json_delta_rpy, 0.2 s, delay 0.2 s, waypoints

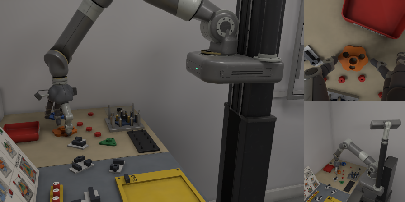R 671 -90 33, 0 0 -100, 44 -90 0, 98, tips 0 -62 177, 30 121 161, 0 59 178, -30 121 160. Base. Camera 500 1081 467, -16 -95 -28, -99 16 2

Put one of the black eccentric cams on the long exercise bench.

{"arm": {"position": {"x": -1.2, "y": -0.3, "z": 38.9}, "grip": 0.66, "thumb": {"thumb_x": 0.0, "thumb_y": -1.2, "thumb_z": -0.4}, "index": {"index_x": 0.0, "index_y": 4.4, "index_z": -4.2}, "middle": {"middle_x": 0.0, "middle_y": 1.7, "middle_z": -0.2}, "ring": {"ring_x": 0.0, "ring_y": 4.1, "ring_z": -3.4}}, "base": {"forward": 0.2, "left": -0.1, "turn_left": 0.0}}
